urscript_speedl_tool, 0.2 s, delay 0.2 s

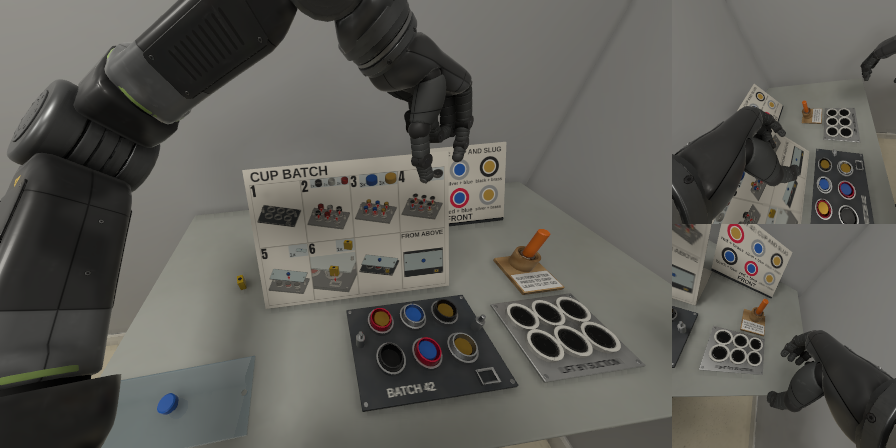R 452 240 87, 0 100 0, 29 0 96, 60, tips 15 9 124, 21 85 126, 4 85 125, -12 85 122, -27 83 111. L 129 128 266, 23 95 -20, -78 6 -62, 34, tips 15 -13 125, 15 -80 126, 6 -44 74, -10 -41 66, -22 -39 59. Base. Camera 462, -3 65 76, 100 5 0

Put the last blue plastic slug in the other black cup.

speedl(in_tool([0.000, 0.000, 0.000, 0.00, 0.00, 0.00]), a=5) # right
rq_move(95) # right
set_thumb([0.000, 0.000, 0.000]) # right
set_index([0.000, 0.000, 0.000]) # right
set_middle([0.000, 0.000, 0.000]) # right
set_ring([0.000, 0.000, 0.000]) # right
set_little([0.000, 0.000, 0.000]) # right
speedl(in_tool([-0.215, -0.006, -0.079, 0.06, 0.20, -0.11]), a=5) # left
rq_move(166) # left
set_thumb([0.000, 0.000, 0.000]) # left
set_index([0.000, 0.000, 0.000]) # left
set_middle([0.000, 0.000, 0.000]) # left
set_ring([0.000, 0.000, 0.000]) # left
set_little([0.000, 0.000, 0.000]) # left
set_base([0.000, 0.000, 0.00])
